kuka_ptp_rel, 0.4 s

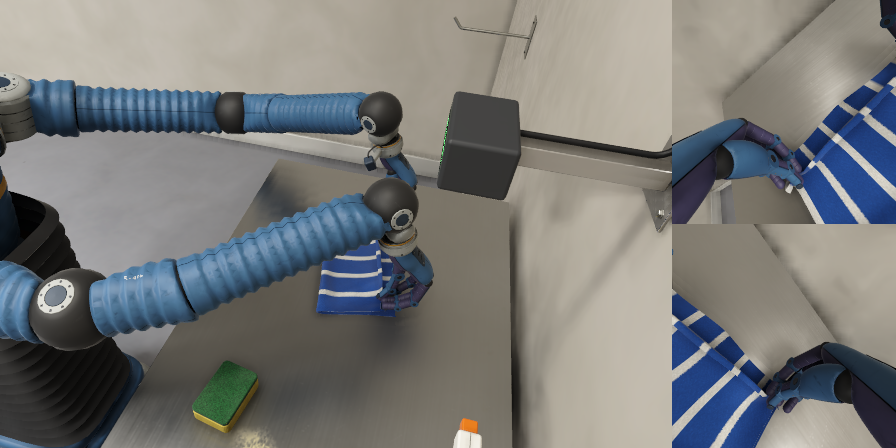R joints 99 0 -70 38 -113 87 -156, 987 63 34, -34 -6 -94, 92 19 -34, 0, tips 14 36 144, 24 47 142, 5 43 142, -10 42 138. L joints 88 33 -55 70 58 -100 38, 929 306 33, -33 -7 -94, -92 -19 34, 0, tips 15 -31 144, 23 -45 142, 6 -44 142, -10 -42 138. Torso joints 230. Camera 1011 -545 747, -15 73 -67, 97 25 5

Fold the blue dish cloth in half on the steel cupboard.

R: PTP_REL {A1 -0.01, A2 -0.77, A3 -0.15, A4 -1.73, A5 -0.02, A6 -0.51, A7 -0.86}
L: PTP_REL {A1 -0.04, A2 -0.45, A3 -0.09, A4 -1.13, A5 0.00, A6 0.08, A7 -0.45}
L: GRIP(0.2)
